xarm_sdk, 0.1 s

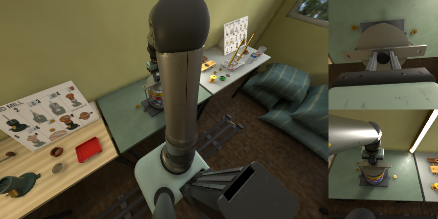R 453 -162 260, 0 0 -100, 1 -100 0, 32. Camera -10 110 731, 45 -31 -84, -57 -82 0
arm.set_servo_cartesian([453.3, -162.3, 260.2, -179.9, 0.1, 0.5])
arm.set_gripper_position(244)

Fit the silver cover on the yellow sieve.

arm.set_servo_cartesian([454.5, -162.1, 259.2, -179.8, -0.6, 0.5])
arm.set_gripper_position(166)
